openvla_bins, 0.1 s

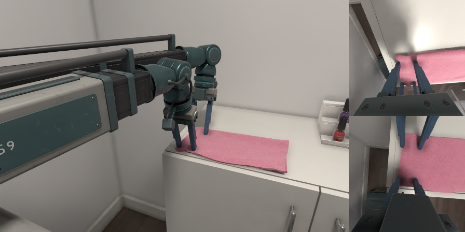R 34 83 683, 16 76 63, 91 14 -39, 35. L 81 44 766, -9 98 15, 91 15 -39, 37. Camera 1175, -3 -91 -41

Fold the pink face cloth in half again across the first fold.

128 128 128 128 128 128 103 128 128 128 128 128 128 100
